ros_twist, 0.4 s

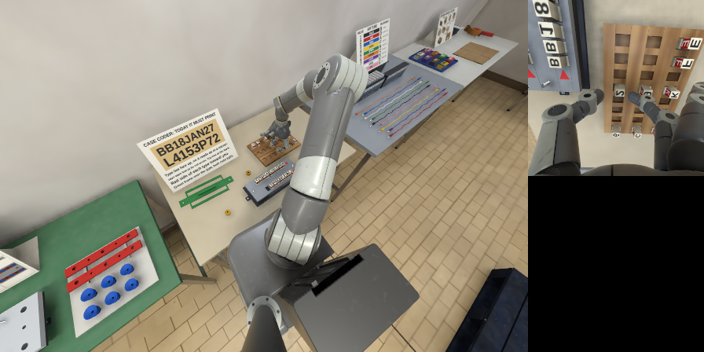R 560 -300 87, 0 1 -100, 99 12 0, 40, tips 0 -33 176, 30 123 158, 0 30 178, -30 125 157. Base. Camera 1 122 872, 46 -26 -85, -50 -87 0

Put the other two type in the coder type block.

twist: {linear: {x: 0.023, y: -0.018, z: -0.041}, angular: {x: 0.00, y: 0.00, z: 0.00}}
gripper: {position: 0.040}
thumb: {thumb_x: 0.000, thumb_y: 0.000, thumb_z: 0.000}
index: {index_x: 0.000, index_y: 0.003, index_z: -0.004}
middle: {middle_x: 0.000, middle_y: 0.000, middle_z: 0.000}
ring: {ring_x: 0.000, ring_y: 0.000, ring_z: 0.000}
cmd_vel: {linear: {x: 0.000, y: 0.000}, angular: {z: 0.000}}
